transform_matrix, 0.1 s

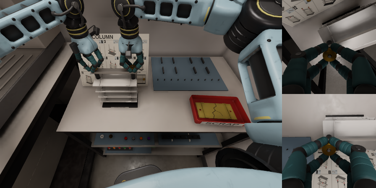R 508 -74 252, 0 0 -100, 24 97 0, 0, tips 19 -9 130, 19 7 130, -19 9 130, -19 -8 130. L 548 86 252, 0 0 -100, -61 -79 0, 3, tips 19 10 130, 19 -9 130, -19 -9 130, -19 9 131. Base. Camera 127 -17 576, 58 -14 -80, -24 -97 0
right matrix: -0.970 0.244 -0.003 0.508 0.244 0.970 -0.004 -0.074 0.002 -0.004 -1.000 0.252; gripper: 0.000; thumb: 0.019 -0.009 0.130; index: 0.019 0.007 0.130; middle: -0.019 0.009 0.130; ring: -0.019 -0.008 0.130
left matrix: 0.789 -0.615 -0.002 0.548 -0.615 -0.789 -0.002 0.086 -0.001 0.003 -1.000 0.252; gripper: 0.003; thumb: 0.019 0.010 0.130; index: 0.019 -0.009 0.130; middle: -0.019 -0.009 0.130; ring: -0.019 0.009 0.131
base: 0.000 0.000 0.000

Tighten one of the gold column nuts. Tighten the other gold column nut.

right matrix: -0.952 0.307 -0.004 0.508 0.307 0.952 -0.001 -0.074 0.003 -0.002 -1.000 0.253; gripper: 0.018; thumb: 0.019 -0.016 0.131; index: 0.019 0.018 0.131; middle: -0.019 0.015 0.131; ring: -0.019 -0.018 0.131
left matrix: 0.752 -0.659 -0.005 0.549 -0.659 -0.752 -0.001 0.085 -0.004 0.004 -1.000 0.252; gripper: 0.016; thumb: 0.019 0.016 0.132; index: 0.019 -0.016 0.131; middle: -0.019 -0.016 0.131; ring: -0.019 0.017 0.131
